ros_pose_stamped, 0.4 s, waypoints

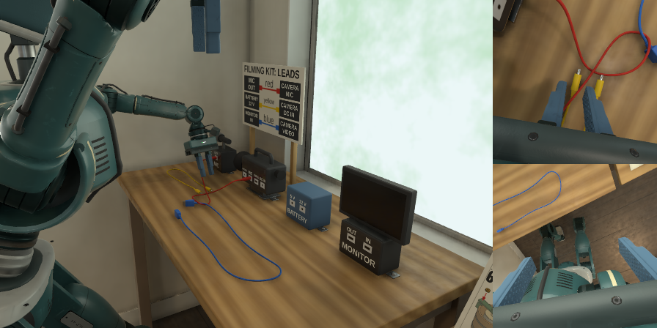R 322 -144 498, 0 0 -100, 0 -100 0, 110. L 428 470 64, 13 -32 -94, -92 -39 0, 23. Base. Camera 204 -775 501, 27 91 -31, 96 -28 0
right_pose: {position: {x: 0.3217, y: -0.1439, z: 0.4980}, orientation: {x: -1.000, y: 0.000, z: 0.000, w: 0.000}}
right_gripper: {position: 0.1100}
left_pose: {position: {x: 0.4275, y: 0.4701, z: 0.0641}, orientation: {x: 0.819, y: -0.546, z: 0.146, w: 0.098}}
left_gripper: {position: 0.0233}
base: {forward: 0.0000, left: 0.0000, turn_left: 0.000}

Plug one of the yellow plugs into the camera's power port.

right_pose: {position: {x: 0.3216, y: -0.1439, z: 0.4980}, orientation: {x: -1.000, y: 0.000, z: 0.000, w: 0.000}}
left_pose: {position: {x: 0.4269, y: 0.4650, z: 0.0610}, orientation: {x: 0.808, y: -0.563, z: 0.144, w: 0.100}}
